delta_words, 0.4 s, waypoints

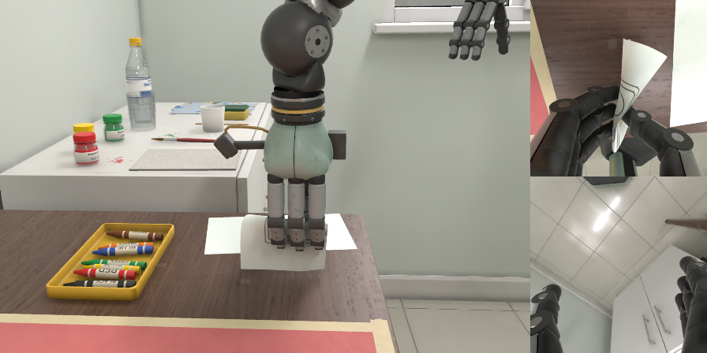R 424 82 1089, 0 100 0, -76 0 -66, 126, tips 0 -75 145, 23 74 147, 0 74 147, -23 74 147. L 39 265 617, 3 100 7, 17 -7 98, 0, tips 0 10 144, 23 -6 145, 0 -8 147, -23 -4 145. Camera 1088, 0 29 96, 100 1 0

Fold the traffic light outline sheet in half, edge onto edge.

R up 1 near 1 tipaway 0 L right 2 down 1 away 14 tipaway 18 tipright 3t500500501i500499501m500503499r500500501
